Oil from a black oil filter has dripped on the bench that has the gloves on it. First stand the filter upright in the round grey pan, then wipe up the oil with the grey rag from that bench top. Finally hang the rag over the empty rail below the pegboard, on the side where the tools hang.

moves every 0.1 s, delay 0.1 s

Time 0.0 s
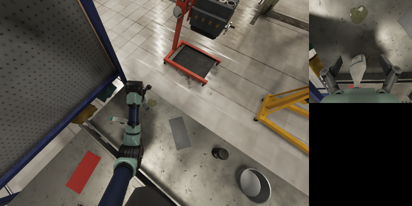C569 R475667312500600500580500440096e470634240 E537569

hold
R509500498501502499500
R523500495502504499500
R538500491503506498500
R549500489503508497500
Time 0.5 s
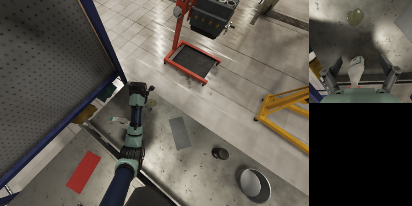C569 R481667311501600502578501437096e472634238 E537569

R555500487504509496500
R556500487504509496500
R554500485504510496500
R555499483504510496500
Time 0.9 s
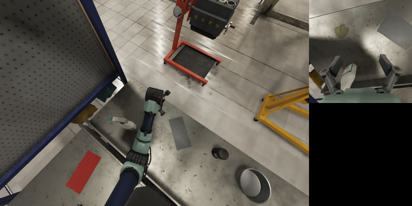C569 R504667306506600507569501428096e478636234 E537569

R553500480504510495500
R553500476503511494500
R550500473503511494500
R547499469503510494500
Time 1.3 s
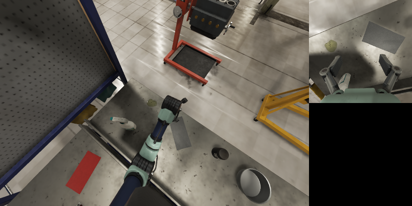C569 R526667297513598511558501418096e483637228 E537569

R545500464503511494500
R542500462503511494500
R539500458503511494500
R536499454502511493500
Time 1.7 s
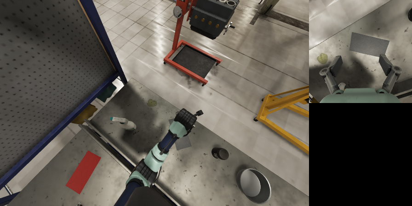C569 R544667282522597513545502411096e486639221 E537569

R531500451502512493500
R527500450501512493500
R523500448501511493500
R519499447500511493500
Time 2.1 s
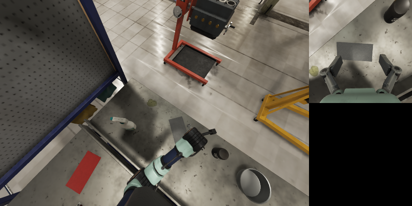C569 R557667261533594512530502404096e483642211 E537569

R513500445500512493500
R509500444500512493500
R507500442500511493500
R506499442499511493500
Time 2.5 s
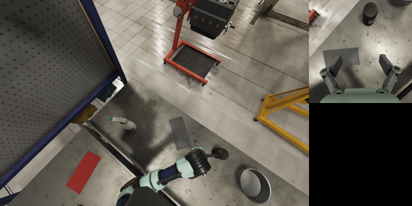C569 R562667238542590507514501401096e476643203 E537569

R505499450499510494500
R503500462499508496500
R502500476499505497500
R501500490
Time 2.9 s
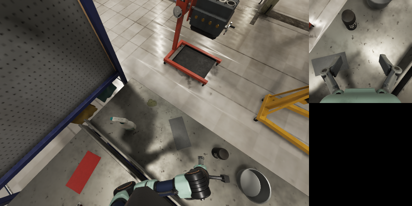C569 R564666219549587501502501400096e468644198 E537569

hold
hold
hold
B504498500
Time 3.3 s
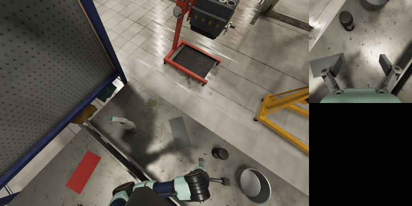C569 R564666218550587500501500400096e467644198 E537569

B513492500
B527484500
B539477500
B547472500
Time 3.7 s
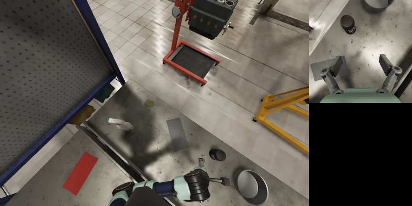C569 R564666218550587500501500400096e464644197 E537569

B551469500
B550469500
B546472500
B538478501
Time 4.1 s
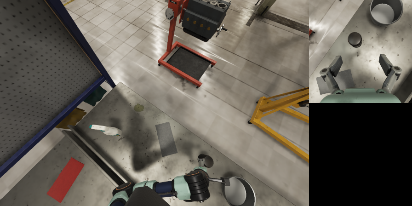C569 R564666218550587500501500400096e464644197 E537569

B526485501
B513492500
hold
hold
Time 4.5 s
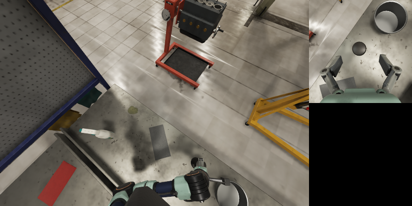C569 R564666218550587500501500400096e467644198 E537569

hold
hold
hold
hold
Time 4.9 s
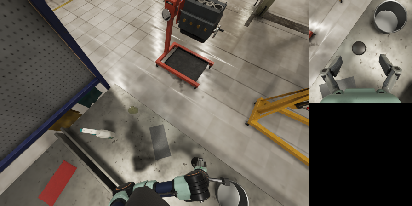C569 R564666218550587500501500400096e467644198 E537569

R500504500e500504500
R500511500e500511500
R500520500e500518500
R500525500e499521500
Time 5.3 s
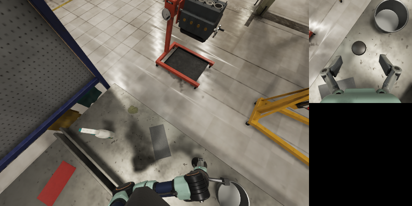C569 R564667218550587500501500400096e467643198 E537569

R500526500e498522500
R500523500e499522500
R500522500e500522500
R500518500e501522500
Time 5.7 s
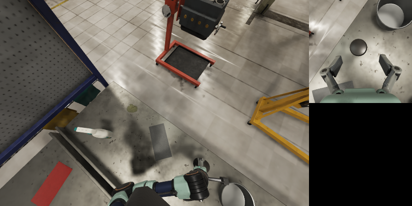C569 R564668218550587500501500400096e466643198 E537569

R500511500e502517501
R500503500
hold
hold
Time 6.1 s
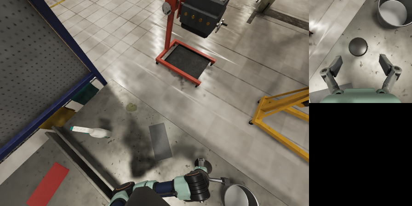C569 R564666218550587500501500400096e467644198 E537569

hold
R500502500
R503510503
R506520506
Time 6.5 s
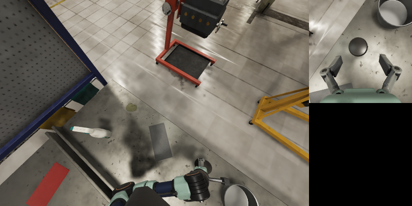C569 R564667218550587500501500400096e467644198 E537569

R510525506
R511525504
R512523502
R512522501
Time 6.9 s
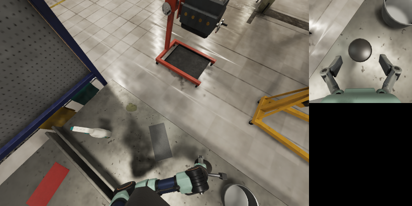C569 R568677220550587500501500400096e468644198 E537569

R512522500
R512521500
R511519500
R509517500
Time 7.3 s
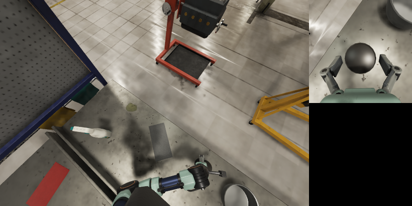C569 R574686220550587500501500400096e471644199 E537569

R505510500
hold
R500500500
R500500500500500500460
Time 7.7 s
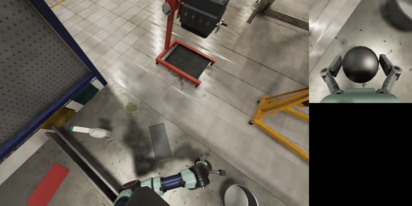C569 R575690220550587500501500400096e473644200 E537569

R500500500500500500460
R500500500500500500460
R500500500500500500460
R500500500500500500460
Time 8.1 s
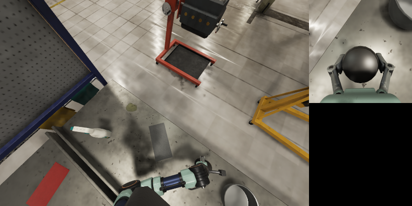C569 R575690220550587500501500400077e473644200 E537569

R500500500500500500490
R500500500500500500490
R500500500500500500490
hold
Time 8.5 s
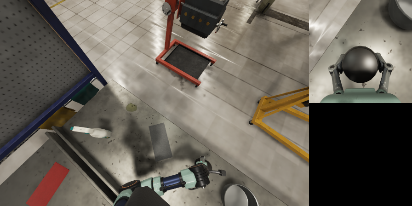C569 R575690220550587500501500400076e473644200 E537569

hold
hold
hold
R500485500
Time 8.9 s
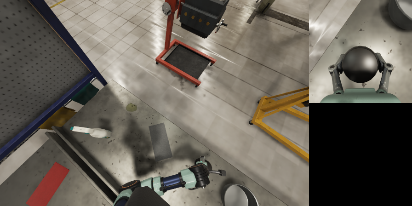C569 R575690220550587500501500400076e473644200 E537569

R501468499
R504453498
R507447494500501500500
R518456483500503500500
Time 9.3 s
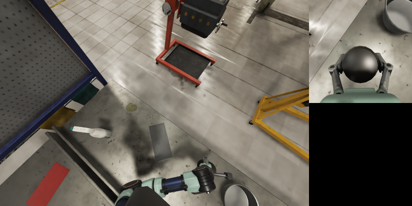C569 R576676220550587500501500400076e474644200 E537569

R531470470500504500500
R539485461500504500500
R540493458500505500500
R540497457500505499500
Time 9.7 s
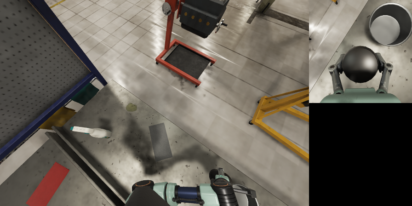C569 R588666207549587498496500400076e486642201 E537569

R541497457500505499500
R540496458499505499500
R541496457499505499500
R540498457500505499500
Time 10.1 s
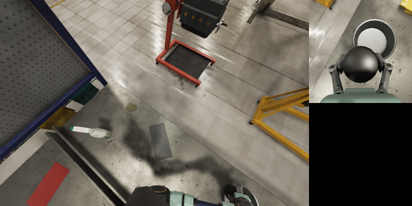C569 R605666189549587495488500401076e501637197 E537569

R537500460500505499500
R527508472
R514515486499502500500
R504513495
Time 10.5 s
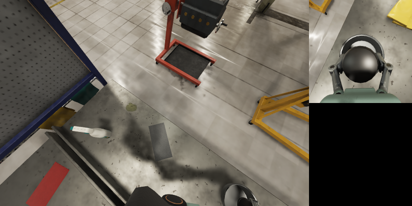C569 R618669175549587492483501401076e515630191 E537569

R502503499
hold
hold
R500513501
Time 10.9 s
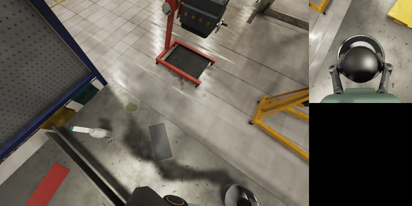C569 R619671174549587491482500402076e516629191 E537569

R501528501500500499500
R500536501
R500532501
R500525501
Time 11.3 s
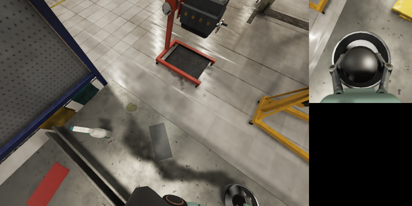C569 R620682175549587491482500402076e515630191 E537569

R500518500500499500520
R500508500
R499502500500500500500
hold
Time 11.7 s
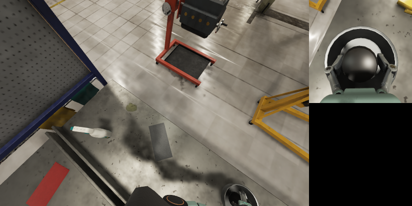C569 R620688175550586492483500401092e516629191 E537569

hold
hold
R493488501
R485475502
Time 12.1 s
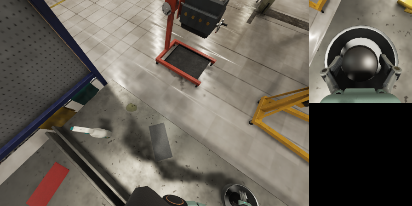C569 R619688175550586491483500401096e515630191 E537569

R478463504
R475459506500500500479
R469459511501499501500
R464467518501498502500
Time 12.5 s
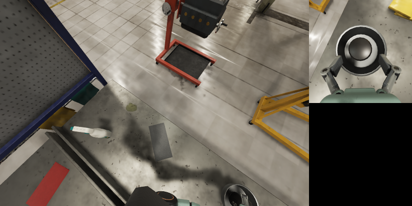C569 R610672177550586492483500401092e507635192 E537569

R462481527502497503500
R460494535503496504500
R460502538503495504500
R460503539503495504500
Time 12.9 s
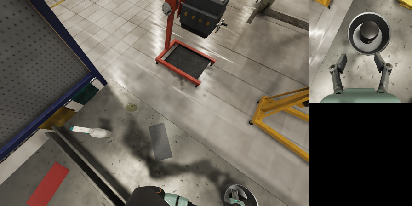C569 R593665189547588496488502401075e496639196 E537569

R460503539503495504500
R459503539503495504500
R460503539503495504500
R459504539503495505500
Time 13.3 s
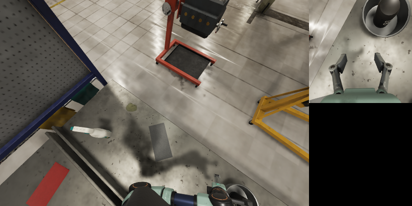C569 R577666205543590502494505400075e482643199 E537569

R459504539502495505500
R460505538502495505500
R459505540502494506500
R459505539502494506500
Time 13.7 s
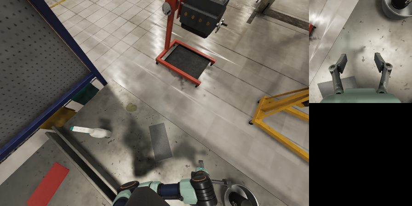C569 R560668221537592507500507400075e471644199 E537569

R459505539501495506500
R458506539500495507500
R459507539500494508500
R459507539500494508500
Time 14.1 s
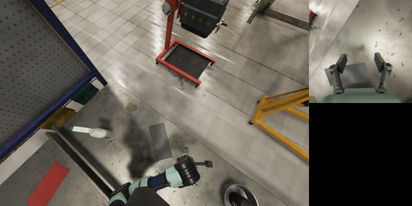C569 R543670237529595509507507401075e465644196 E537569

R459507538500495508500
R459508538500495508500
R459508538499494508500
R458508539499494509500
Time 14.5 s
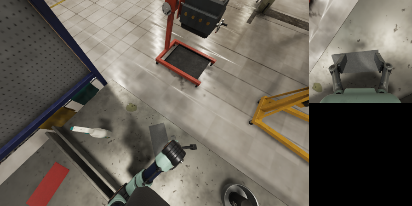C569 R526673253519598509513507401075e465644195 E537569

R460507538499494509500
R461507537499495508500
R468505529500496506500
R478504520500497505500
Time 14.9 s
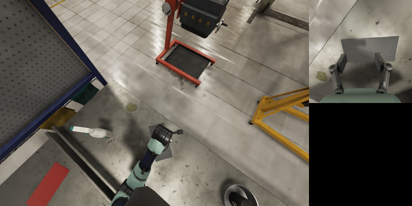C569 R509676268509599508520506402075e469644200 E537569

R487502511500498504500
R493501507
hold
hold
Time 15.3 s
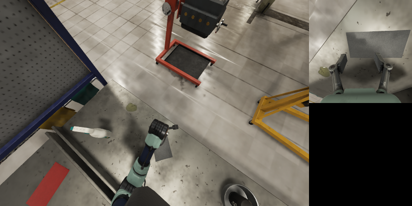C569 R504677272505600508522507403075e470644203 E537569

hold
R499513501499499501500
R499526501497499502500
R499535500495500503500
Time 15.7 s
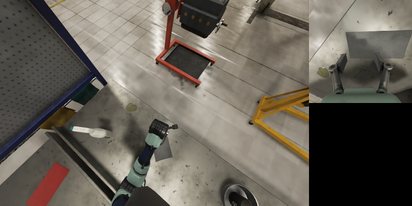C569 R504680272503600507522506403075e470644203 E537569

R499537500495500503500
R499534500497500502500
R499527500499500501500
R500520500
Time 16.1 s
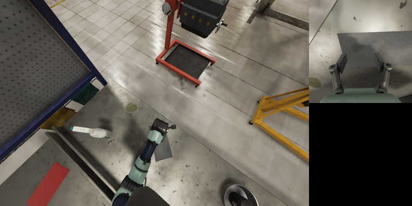C569 R504695272500600500522500402075e470644204 E537569

R500516500500500500500
R500509500
hold
hold
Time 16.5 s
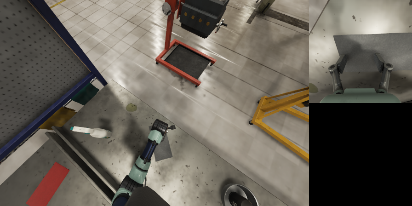C569 R504699273500600500522500402076e470644204 E537569

R500503499500500500490
R500503499500500500490
R500503499500500500490
R499505499500500500490
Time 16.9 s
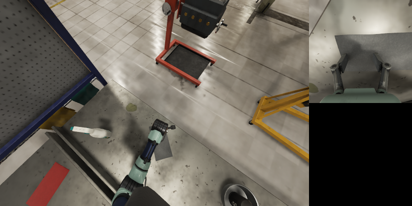C569 R504699273500600500522500402067e470644204 E537569

R499506498500500500490
R499506498500500501490
R498508497500500501490
R498508497500500500490
